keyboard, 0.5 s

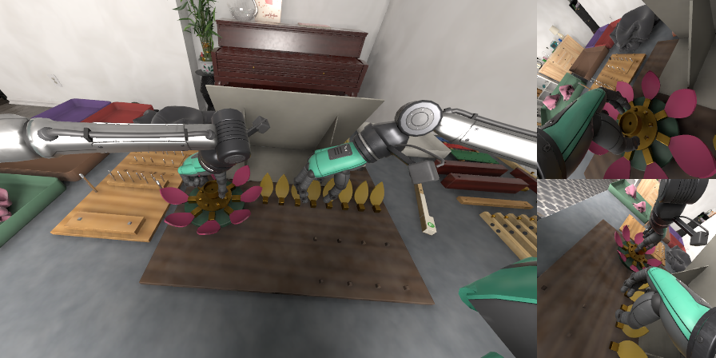R 128 309 259, 0 100 0, -99 0 12, 33, tips 15 23 125, 24 71 126, 6 71 125, -10 40 66, -21 40 59. L -122 343 305, 0 100 0, 81 0 -59, 54, tips 15 -12 124, 24 -81 125, 6 -81 125, -10 -40 66, -21 -39 59. Base. Camera 426, 4 71 71, 100 -6 0

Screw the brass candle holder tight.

L> x27 thumb 1 -15 -2 index -1 10 -1 middle 0 10 -1 ring 0 0 -1 little 1 -1 -1
